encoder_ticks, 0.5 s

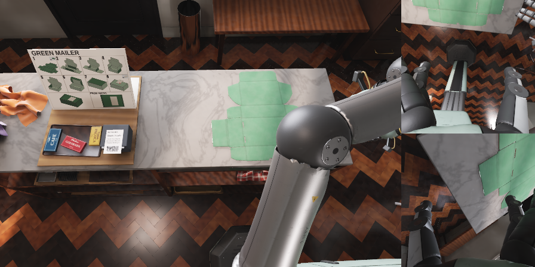R joints 56 63 -62 80 -64 6 27, 592 -390 976, 26 39 -88, 23 86 45, 126, tips 0 -76 145, 23 102 129, 0 74 147, -23 102 129. L joints 133 -6 -104 77 -84 46 -100, 478 -89 1324, 0 0 -100, 0 -100 0, 126, tips 0 76 145, 23 -102 129, 0 -74 147, -23 -102 129. Torso joints 866. Base. Camera 200 338 1940, 40 -2 -92, -4 -100 1
2685,2770,1338,2953,1320,2120,2358,126,0,-76,145,23,102,129,0,74,147,-23,102,129,3567,1981,867,2918,1095,2573,905,126,0,76,145,23,-102,129,0,-74,147,-23,-102,129,866,0,0,2048

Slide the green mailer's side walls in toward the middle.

2822,2563,1178,2852,1355,2021,2380,126,0,-75,145,23,102,129,0,74,147,-23,102,129,3568,1980,868,2918,1094,2574,905,126,0,76,145,23,-102,129,0,-74,147,-23,-102,129,865,0,0,2048
